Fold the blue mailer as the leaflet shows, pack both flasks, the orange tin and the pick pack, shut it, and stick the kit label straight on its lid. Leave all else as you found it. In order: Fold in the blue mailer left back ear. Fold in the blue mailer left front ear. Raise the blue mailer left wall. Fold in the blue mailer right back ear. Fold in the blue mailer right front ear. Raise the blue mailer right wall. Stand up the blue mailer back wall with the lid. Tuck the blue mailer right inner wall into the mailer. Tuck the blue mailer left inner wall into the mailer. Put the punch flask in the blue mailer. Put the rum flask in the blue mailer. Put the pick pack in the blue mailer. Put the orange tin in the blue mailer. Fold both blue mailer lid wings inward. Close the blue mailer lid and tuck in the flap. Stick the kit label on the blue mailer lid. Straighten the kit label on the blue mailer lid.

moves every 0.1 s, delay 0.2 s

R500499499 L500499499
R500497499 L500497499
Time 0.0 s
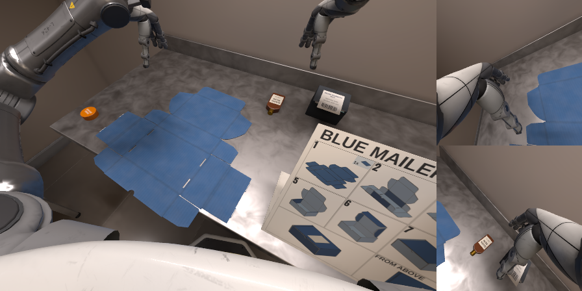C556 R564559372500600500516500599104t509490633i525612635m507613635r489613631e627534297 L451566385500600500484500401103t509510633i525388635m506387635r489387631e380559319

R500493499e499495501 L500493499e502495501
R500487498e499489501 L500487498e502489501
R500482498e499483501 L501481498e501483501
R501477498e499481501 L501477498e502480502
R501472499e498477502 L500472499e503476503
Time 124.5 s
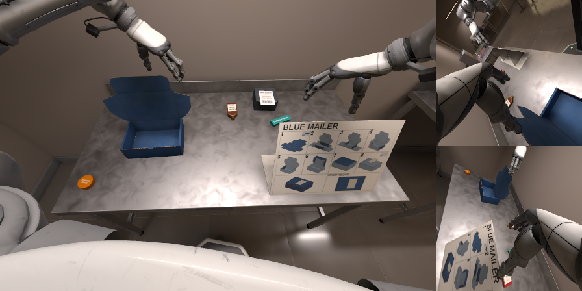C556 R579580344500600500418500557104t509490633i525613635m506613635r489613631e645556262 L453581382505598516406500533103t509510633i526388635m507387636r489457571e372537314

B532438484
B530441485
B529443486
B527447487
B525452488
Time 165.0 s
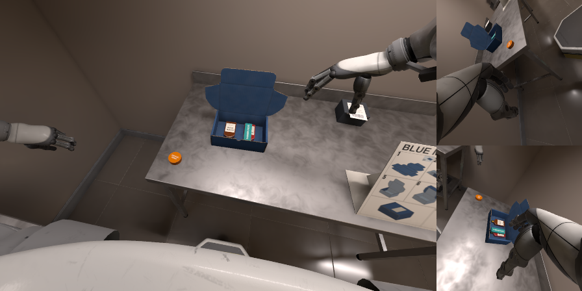C555 R580580344500600500418500557104t509490633i525613635m506613635r489613631e649557263 L350633341490595529402496478045t514480634i526419636m507419635r489457571e347544249

hold
hold
hold
L522498501499500500500i500499500m500499500
L542499503498500499500t499504500i500496500m500496500e502486509
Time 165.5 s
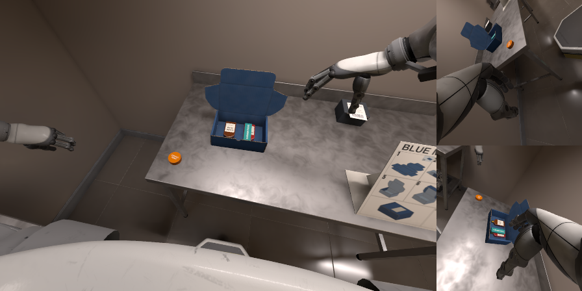C555 R579580344500600500418500557104t509490633i525613635m506613635r489613631e649557264 L350634341490595529403497478045t514480634i526419636m507419635r489457571e347544249

L552500504497501499500t499507500i500493500m500492500e503484515
L552499504497501499500t498510500i500490500m500490500e503488516
L552499505497500499500t498511499i500489500m500489500e503492516
L552499504498500498500t498511499i500489500m500489500e503496517
L552499504498501498500i500492500
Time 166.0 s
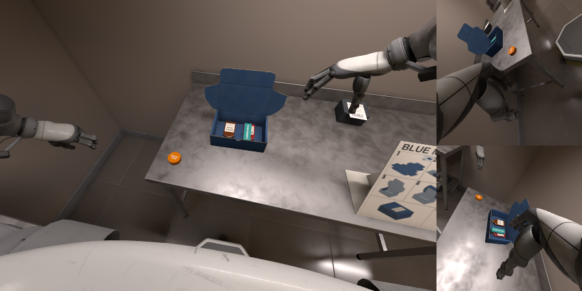C555 R579580344500600500418500557104t509490633i525613635m506613635r489613631e649557264 L371634343491596525402496479062t512488634i526410636m507410635r489457571e347538254

L552499504498501498500
L552499505497500498500
L552500505497500498500
L552500505498501498500
L552500504498501498500
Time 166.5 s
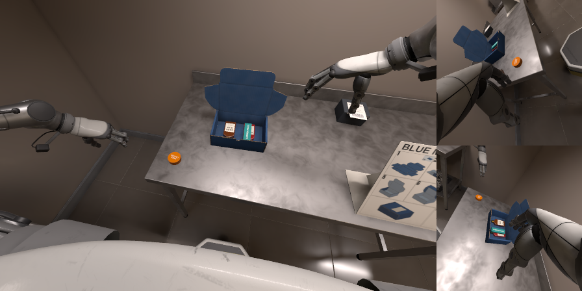C555 R579580344500600500418500557104t509490633i525613635m506613635r489613631e649557264 L398634346493598519402498479080t511497634i526400636m507401635r489457571e348540262

L552500504498500499500
L551500505498500499500
L551499505498500498500
L552500504498501498500
L551500504498501498500
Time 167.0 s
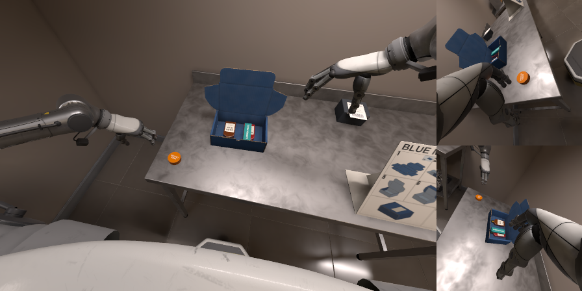C555 R579580344500600500418500557104t509490633i525613635m506613635r489613631e649557264 L425635349495599514402498480080t511497634i526400636m507401635r489457571e351558271

L548500504498500498500
L530499502
L511499500
hold
hold
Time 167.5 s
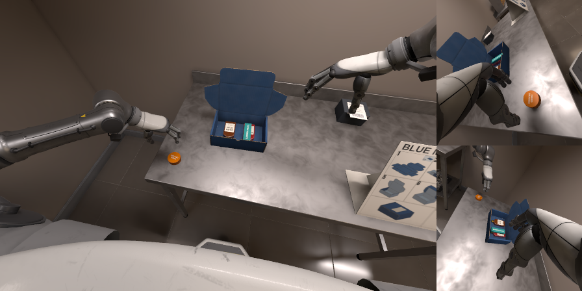C556 R579580344500600500418500557104t509490633i525613635m506613635r489613631e649557263 L446635351497599510402500480080t511497634i526400636m507401635r489457571e358575283

hold
hold
hold
L500499500
hold
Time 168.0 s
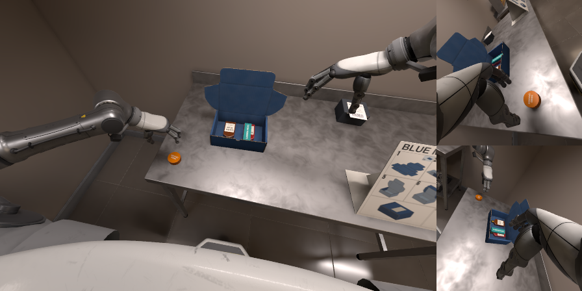C555 R579580344500600500418500557104t509490633i525613635m506613635r489613631e649557263 L446635351498599511402500480080t511497634i526400636m507401635r489457571e359575283

hold
hold
L508520494500501500500
L515540489
L514551490
L507549495
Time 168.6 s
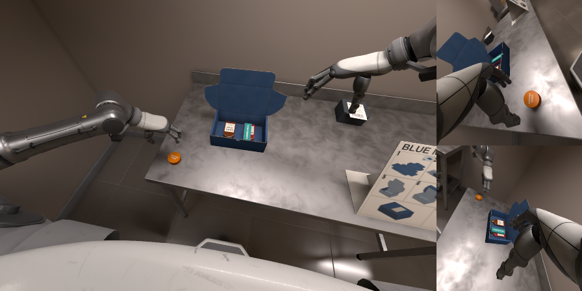C555 R579580344500600500418500557104t509490633i525613635m506613635r489613631e649557264 L447638351498599511402500481080t511497634i526400636m507401635r489457571e359578284

L503541497
L501529498
L500515498
hold
hold
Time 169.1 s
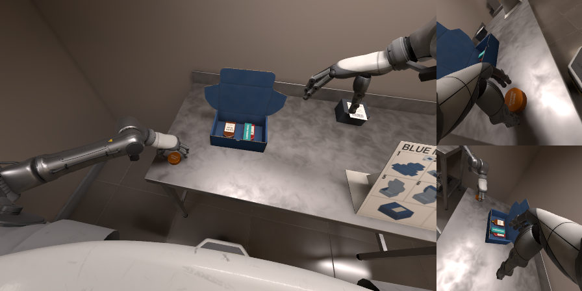C555 R579580344500600500418500557104t509490633i525613635m506613635r489613631e649557263 L451661348498599510402500481080t511497634i526400636m507401635r489457571e365593281

Lt501496500m500502500
Lt501493500i500504499m500505500
Lt502490501i500507500m500509500
Lt502489501i500510500m500510500
Lt502489500i500510500m500511500
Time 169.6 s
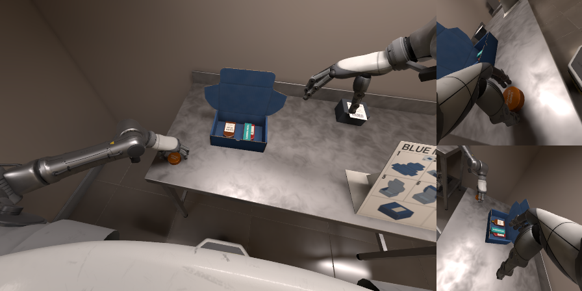C555 R579580344500600500418500557104t509490633i525613635m506613635r489613631e649557263 L451662348498599511402500481073t512492634i526403635m507404635r489457571e366594281

Lt501492500i500511500m500510500
Lt500498500i500505500m500505500
Lt500501500i499500500m500501500
Lt501483497i499506499m500507498r500500498
Lt503466492i499514498m499514496r500500497
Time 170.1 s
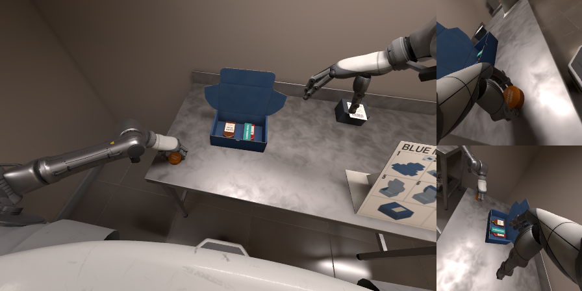C555 R579580344500600500418500557104t509490633i525613635m506613635r489613631e649557263 L451662348498599511402500481053t513484634i526415636m507415636r489457571e366593281

Lt505456486i498521496m499521493r500500497
Lt504458486i498521496r500500497
Lt504457485i498524495m500524492r500500497
Lt504459486i498523495m500523493r500500497
Lt503463489i498521496m500521494r500500497
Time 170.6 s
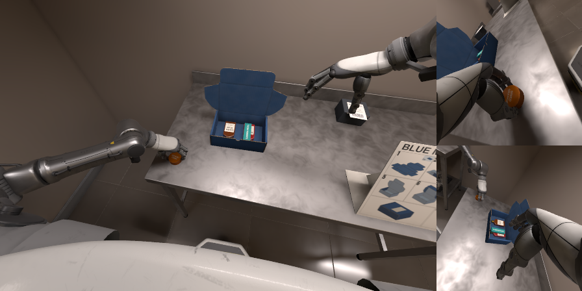C555 R579580344500600500418500557104t509490633i525613635m506613635r489613631e649557263 L451662348498599511402500481049t514480634i526415635m506415635r489457567e366593281

L500496499t502470492i497517497m499517495r500499497
L500478499t501477495i498513498m499513497r500499497
L500458499t501482497i498511499m499511498r500499497
L502448500t501484497i499509499m500510498r500499498
L506448503t501484497m500509498
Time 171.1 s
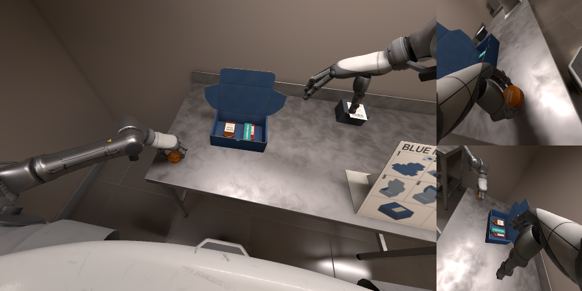C555 R579580344500600500418500557104t509490633i525613635m506613635r489613631e649557263 L451656348498599511402500481050t513481634i526415635m507415635r489456563e365592281

L518456510t501478496i499511499m500511498r500498499
L530467518499501500500t502470493i498515498m500515496
L540482523t503463490i498518497m500518495
L544493526t503463490
L546498526t503464490i498518497m499518495
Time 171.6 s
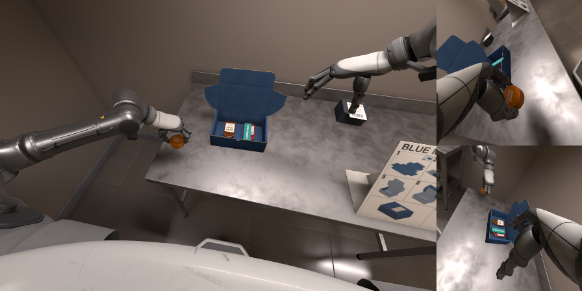C555 R579580344500600500418500557104t509490633i525613635m506613635r489613631e649557264 L460635354498599510402500482050t513482634i526416636m507416635r489454560e365583291

L545498526t503466491
L545498525t503469492i497516497m500516495
L545498525t502472493i498515497m500515496
L545499526t502475495i498513498m500513497
L545500527t502476495i498512498
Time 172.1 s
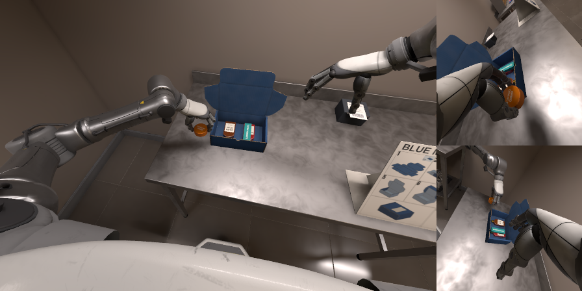C556 R579580344500600500418500557104t509490633i525613635m506613635r489613631e649557263 L484634368498600509402499482049t513482634i526416635m507416635r489453560e386591310

L545499527t502477495m500512497
L544501526t502477495i498511498
L540512523t502476495i499512498
L534524519t502471494i498514498m500514497
L520536512t503467492i498516497m500516495
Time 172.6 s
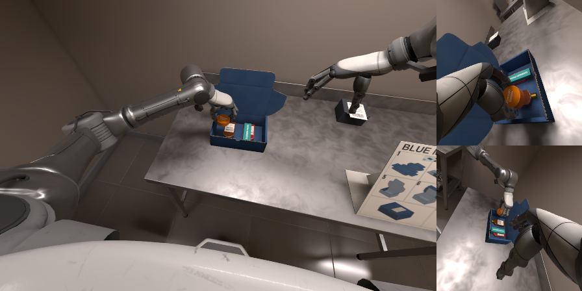C556 R579580344500600500418500557104t509490633i525613635m506613635r489613631e649556263 L507635382497600509402499482050t513482634i526416635m507416635r489453560e409593324

L507543505t503467492
L499538500t502468492
L498527498t502469493m500516496
L498514499t502469493
Lt502470493i498515498m500515496
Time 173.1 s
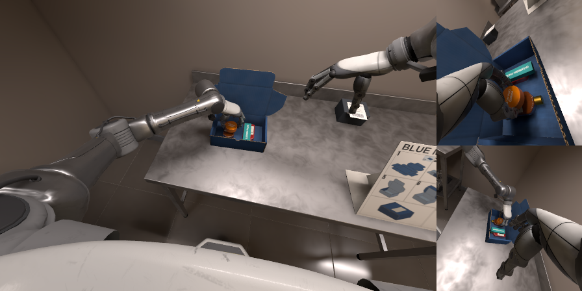C556 R579580343500600500418500557104t509490633i525613635m506613635r489613631e649556263 L515653387498600510402499482049t513482634i526416635m507417635r489453560e423599325

Lt502471493i498514498m500514496
Lt502472494
Lt502473494i498513498m500513497
Lt502473494
Lt502474495
L498499499t502474495
Lt502474495
Lt502473494
Lt502472494
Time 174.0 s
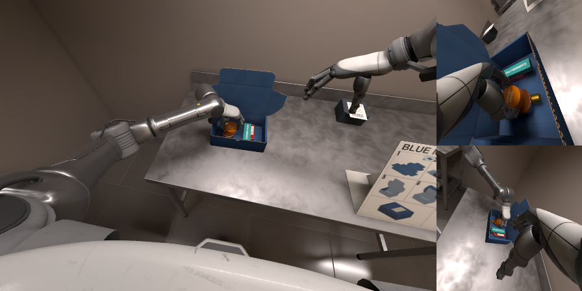C556 R579580344500600500418500557104t509490633i525613635m506613635r489613631e649557263 L515656387498599510402500482050t513482634i526416635m507416635r489453560e423601324

Lt502472494i498514498
Lt502471493m500514496
Rr499491501 Lt502471493
Ri501500500r498460495 Lt502471493
Rr499434467 Lt502471493
Rr501443447 Lt502471494
Rr501472452 Lt502472494
Rr501495475 Lt502471493
Rr501499492 Lt502471493
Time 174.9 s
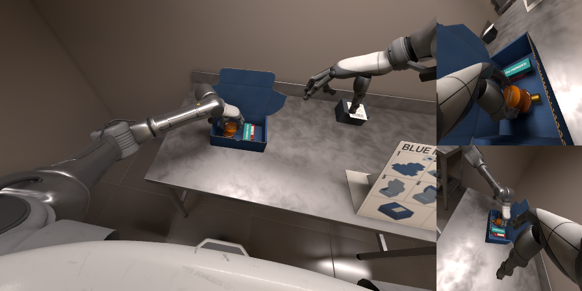C556 R579580344500600500418500557104t509490633i526612635m506613635r488548601e649556263 L515656387498599510402500482049t513482634i526416635m507416635r489453560e423601324

Rr501500494 Lt502471493
R492499506501504500500t501506501i500494501m500496500r500501495 Lt501485498i499507499m500507498
R480499518501512500500t501509501i500490501m500493500 Lt500501500i500501500m500501500
R471499528501517500500t502512500i500488500m500490500 L498488499i500499500m500499500
R468499532502519501500t502511500i500489500m500489500 L498467499
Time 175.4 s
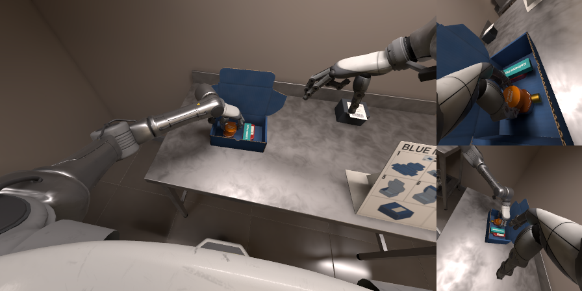C555 R578580345500600500419500558104t509491633i526611635m506612635r489543572e648557264 L515656387498599510402500482050t513482634i526416635m507416635r489453560e423601324

R468499531503519501500t502510500i500490500m500489500 L497453500499498499500t500499500i500499500m500499500
R468498530503520500500t502510500i500490500m500489500 L496454500497495497500t500501500i500499500m500499500
R468498530503520500500t502510500i500489500m500489500 L494461501495491495500t501483498i499508499m500508498r500503510
R468499531503519500500t502511500i500489500m500489500 L492468501493487493500t503467492i498517497m499516495r500503507
R468499532503519500500t502511500i500489500m500489500 L489472502492486492500t505455485i497523495m499522493r500501503
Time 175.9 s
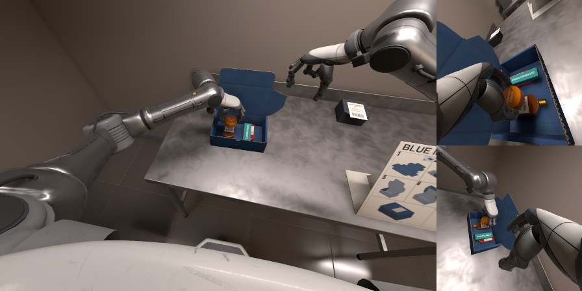C556 R563580360499600502442498582069t512509634i526592635m506595635r489544571e638561282 L514640387499600509402501478054t513485634i526414635m507414636r489453560e419596326

R469499532503520500500t502510500i500489500m500489500 L487475503491486491500t504457486r500500497
R469499531503520501500t501509500i500495500m500489500 L486476503491485492500t504457485i497524495m500522493
R468499531503520501500t500502500i500495500m500495500 L486475503492485492500t504457485r500499497
R469499530503519500500t500502500m500496500 L486476502492485492500t504457485r500499497
R469499530503519500500t500499500i500499500m501500500 L485477502492486492500t504457485
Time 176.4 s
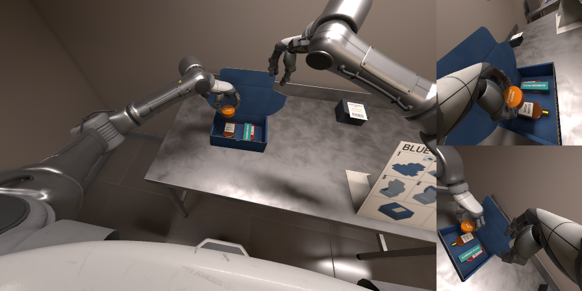C556 R548580377499600505475495597037t514524634i526576635m506578635r489544571e621564300 L509626388513599496412510454049t513481634i526415635m506416635r489456565e413595324

R469499531503520500500t501510499i499495499m500495499r500500499 L484477503492486492500t504457485r500499498
R469500531503520500500t500500501i500499500m500499500r501500500 L485477503492485491500t504457485
R476499524503515500500t500501500i500499500 L484478502492485492500t503457485r500499499
R488499511502508500500i501502500r500500501 L482479502492486492500t503457485r500499499
L480482503492486492500t503457485
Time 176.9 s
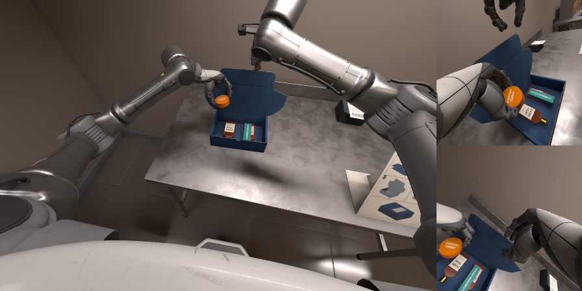C556 R532581394501600508510492599026t515530634i525571635m507572635r489544571e597563315 L502613389530594487429513430049t513481634i526415635m506416635r489454561e407595321

Ri500501500 L479486503492485492500t503457485
L477492504491485492500t503457485i498524495
L474499504492485492500t503457485
L473504504492485492500t503457485
R500499499 L474507504492486492500t503457485
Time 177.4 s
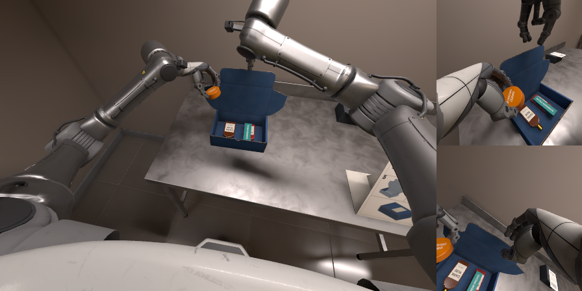C556 R529580398501600510516490598030t515528634i526574635m507574635r489544571e592563318 L492605392548586484453510413049t513481634i526415635m506416635r489453560e400597316

L475509504492486492500t503457485
L475510504492485492500t503457485
L481508502494488494500t503457485m500522494
L491504500497494497500t502457485
Lt502457485
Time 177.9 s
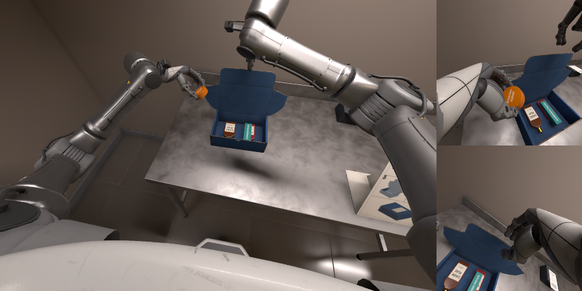C556 R529581398501600510516490598030t515528634i526574635m507574635r489544571e592563317 L478609394564576487479501402049t513481634i527415635m507416635r489453560e394603306

Lt502457485
Lt502457485
Lt502457485
L501498498t502457485
R501498499 L503497498t502457485
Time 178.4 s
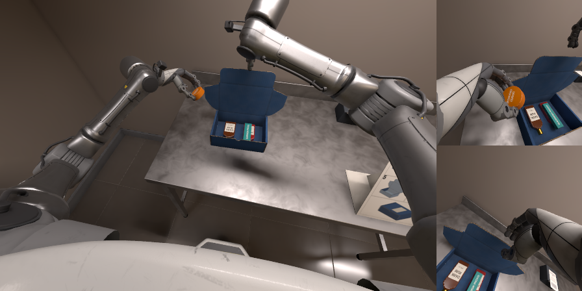C556 R529581398501600510516490598030t515528634i526574635m507574635r489544571e592563317 L476610395567573488484499401049t513481634i527415635m507416635r489453560e393605304

R502498499 Lt502457485
Lt502457485
Lt502457485
Lt502457485
Lt502457485
R503507506 Lt502457485
R505517516501500500500 Lt502457485
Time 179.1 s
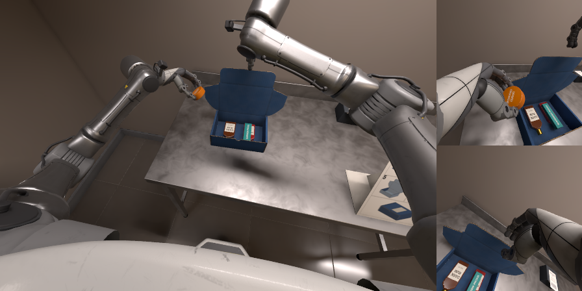C556 R529580398501600510516490598030t515528634i526574635m507574635r489544571e592563317 L477610395567573488484499401049t513481634i527415635m507416635r489453560e393605305

R505525515t500503500i500496500m500496500 Lt502457485
R502526507t501504500m500495500 Lt502457485
R501526500i500496500m500495500e500512497 Lt502457485
R501525498t500503500i500497500m500497500 Lt502457485
R501517498t500499500i500499500m500499500 Lt502457485
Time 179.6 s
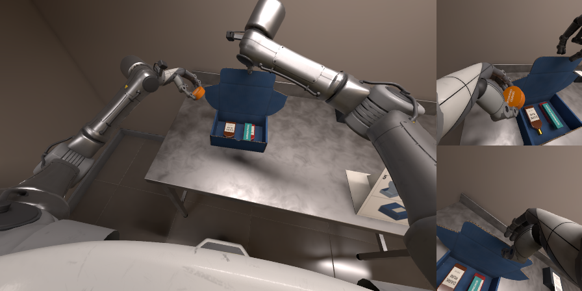C556 R530590403502600510516490598024t515530634i526571635m507571635r489544572e591567317 L477610395567573488484499401049t513481634i527415635m507416635r489453560e393605305

R501508498t501511497i499494498m500494498r500500498 Lt502457485
Rt500500501i500499500m500499500r500499500 L501499499t502457485
Rt500502500i500499500m500499500r500499500 Lt502457485
Rt500510497i499495499m500495498r500500498 Lt502457485
Rt500500501i500500501m500499501r500501500 Lt502457485
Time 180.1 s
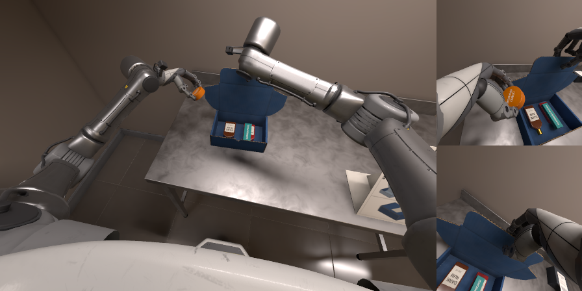C556 R530598403502599510516490598012t517537633i525565634m507565634r489543570e591571316 L477610395567573488484499401049t513481634i527415635m507416635r489453560e393605305

Rt500500501i501498501m500497501 Lt502457485
Rt499497502i501499501m500498501 Lt502457485
Rt500503501i500495500m500495500r500500501 Lt502457485
Rt501504500i500494500m500495500 Lt502457485
Rt501505500i500495500m500496500 Lt502457485
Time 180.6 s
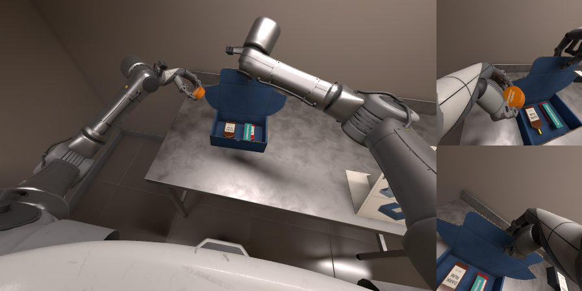C556 R530597403501599510516490598010t516537634i526564636m507562635r489544571e591571316 L477610395567573489484499401049t513481634i527415635m507416635r489453560e393605305

Rt501505500i500494500m500496500 Lt502457485
R500499494504500499500t500503499i499497499m500498499 Lt502457485
R499500488510500498500t502519492i498491496m499491495r500500498 Lt502457485
R499502486514500498500t504534482i496484491m499484490r500500497 Lt502457485
R499503487516500497500t505540477i495480490m498481488r500500497 Lt502457485
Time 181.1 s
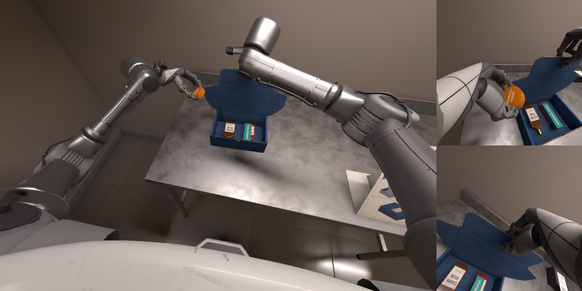C556 R530597403502599512516488598000t517541635i526557636m507558636r489544571e592571315 L477610395567573488484499401049t513481634i527415635m507416635r489453560e394605305

R499504489517500497500t505538478r500500497 Lt502457485
R499505490517500497500t505537478m501481488r500500497 Lt502457485
R499506490516500498500t504536479r500500497e506516490 Lt502457485
R499507491516500498500t504536480i494479489m498480488r500500497e505515491 Lt502457485
R499509491516500497500t504535480i494478489r500501497 Lt502457485i496524495
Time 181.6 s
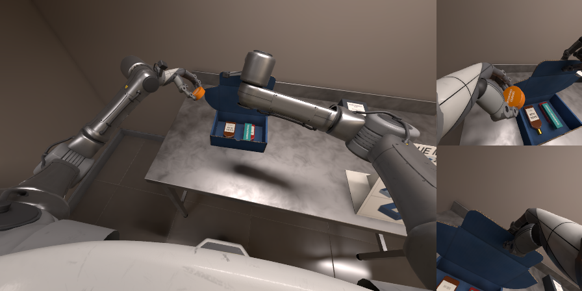C556 R529598398507592540515460590000t518545633i526558635m507558635r489544567e597581310 L477610395567573489484499401049t513481634i527415635m507416635r489453560e393605305

R499511492516500497500t504535480r500501497 Lt502457485
R499514493516500497500t504535480r500501497 Lt502457485
R499516494516500497500t504535480m499479487 Lt502457485
R500518494516500497500t505536479i494479490m499480488r500501498e499517490 Lt502457485
R500519496516500497500t505536480e498516491 Lt502457485
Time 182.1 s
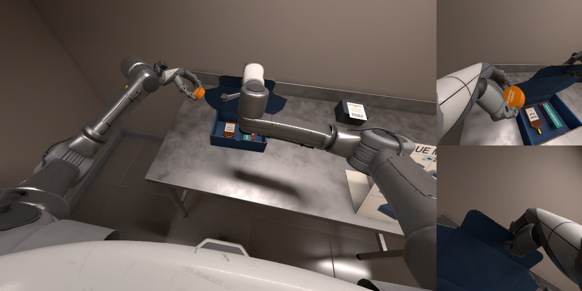C555 R529599395511575565512434574000t518545633i527558635m506558635r489545562e600589306 L477610395567573489484499401049t513481634i526415635m507416635r489453560e394605306

R500522497517500497500t504535480r500502499e496517491 Lt502457485
R500524499517500497500t504534480e494517492 Lt502457485
R501524499517500497500t504534480e492515494 Lt502457485
R501522500517500497500t504535480e490514496 Lt502457485
R501520500518500497500t505535479e487512498 Lt502457485
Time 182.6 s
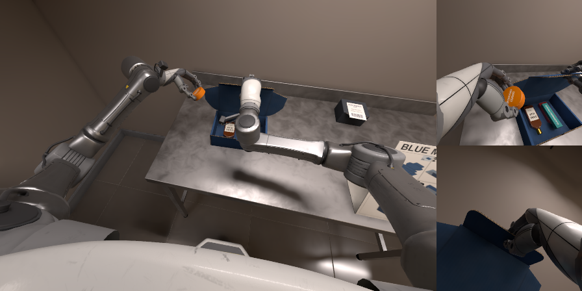C555 R528604393514550585509413549000t518547632i526559636m506559635r489547560e599597301 L477610396567573489484499401049t513481634i526415635m507416635r489453560e394605306

R501520500517500497500t505536479 Lt502457485
R501515500512500498500t505537478 Lt502457485
Rt504533482i495480491m499481490 Lt502457485
R501502500494500501500t502516493i498491496m500491496 Lt502457485
R500495497485500502500t500500499i499500500m499500500 Lt502457485
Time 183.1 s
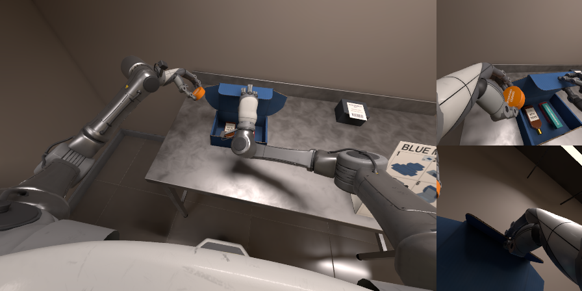C555 R528609393516520597504402519000t518545633i526559636m506559635r489547560e594602300 L477610395567573489484499401049t513481634i526415635m507416635r489453560e394605306

R499495496485500502500t500500499i498501500 Lt502457485
Ri499501500m499501500 Lt501457485
R500496498493500501500t500501500i499500500 Lt501457485
R500492497489500502500t500499500i499501499m500501499 Lt501457485
R500489496486500502500t499494500i499505499m500505499r500499502e507492503 Lt501457485
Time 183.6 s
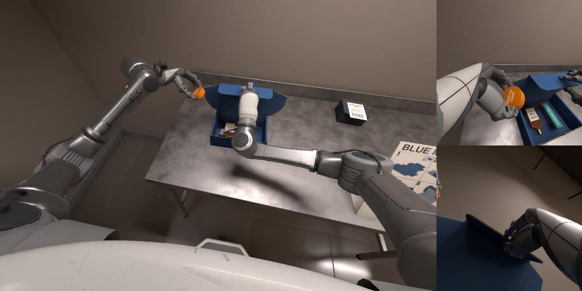C556 R528608391516533593506406533002t517543633i527561636m505561636r489547560e596601298 L477610395567573488484499401049t513481634i526415635m507416635r489453560e394605305

R500488495486500502500t498490501i500509499m501509500r500498505e506490504 Lt501457485
R500484491488500502500t498488501i499512499m502513500r500499505 Lt501457485
R499478486489500502500t498489501i499512499m502514500r500499506 Lt501457485
R498475482490500502500i500505500m501506500r500499506 Lt501457485
R497474481491500502500t499496500m500500501e501491506 Lt501457485
